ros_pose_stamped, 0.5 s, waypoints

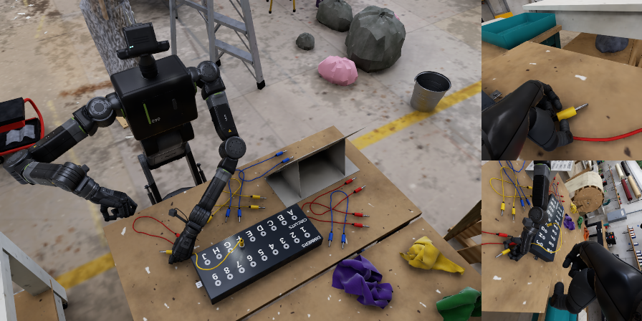R 435 -300 334, 41 -11 -91, 26 97 0, 17, tips 17 25 106, 17 69 107, 6 43 74, -10 40 66, -21 39 60. L 457 -193 -1, -31 -39 -87, -78 62 0, 10, tips 18 -29 107, 18 -64 108, 6 -44 74, -10 -41 66, -21 -39 60. Base. Camera 1170 -218 1365, -57 29 -77, 48 88 -3
right_pose: {position: {x: 0.4352, y: -0.2999, z: 0.3345}, orientation: {x: 0.128, y: 0.968, z: -0.026, w: 0.215}}
right_gripper: {position: 0.0166}
right_thumb: {thumb_x: 0.0168, thumb_y: 0.0247, thumb_z: 0.1064}
right_index: {index_x: 0.0170, index_y: 0.0692, index_z: 0.1075}
right_middle: {middle_x: 0.0062, middle_y: 0.0434, middle_z: 0.0743}
right_ring: {ring_x: -0.0098, ring_y: 0.0404, ring_z: 0.0659}
right_little: {little_x: -0.0209, little_y: 0.0390, little_z: 0.0596}
left_pose: {position: {x: 0.4573, y: -0.1929, z: -0.0014}, orientation: {x: 0.419, y: -0.871, z: 0.111, w: 0.233}}
left_gripper: {position: 0.0102}
left_thumb: {thumb_x: 0.0179, thumb_y: -0.0285, thumb_z: 0.1068}
left_index: {index_x: 0.0180, index_y: -0.0639, index_z: 0.1077}
left_middle: {middle_x: 0.0062, middle_y: -0.0436, middle_z: 0.0742}
left_ring: {ring_x: -0.0095, ring_y: -0.0406, ring_z: 0.0663}
left_little: {little_x: -0.0215, little_y: -0.0390, little_z: 0.0597}
base: {forward: 0.0000, left: 0.0000, turn_left: 0.000}

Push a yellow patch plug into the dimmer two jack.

right_pose: {position: {x: 0.4357, y: -0.2999, z: 0.3343}, orientation: {x: 0.128, y: 0.968, z: -0.026, w: 0.215}}
right_gripper: {position: 0.0168}
right_index: {index_x: 0.0166, index_y: 0.0694, index_z: 0.1075}
right_middle: {middle_x: 0.0062, middle_y: 0.0435, middle_z: 0.0744}
right_ring: {ring_x: -0.0099, ring_y: 0.0408, ring_z: 0.0656}
right_little: {little_x: -0.0215, little_y: 0.0391, little_z: 0.0590}
left_pose: {position: {x: 0.4577, y: -0.1931, z: -0.0021}, orientation: {x: 0.419, y: -0.871, z: 0.112, w: 0.233}}
left_gripper: {position: 0.0041}
left_thumb: {thumb_x: 0.0170, thumb_y: -0.0312, thumb_z: 0.1062}
left_index: {index_x: 0.0188, index_y: -0.0556, index_z: 0.1078}
left_middle: {middle_x: 0.0062, middle_y: -0.0439, middle_z: 0.0745}
left_little: {little_x: -0.0214, little_y: -0.0390, little_z: 0.0596}
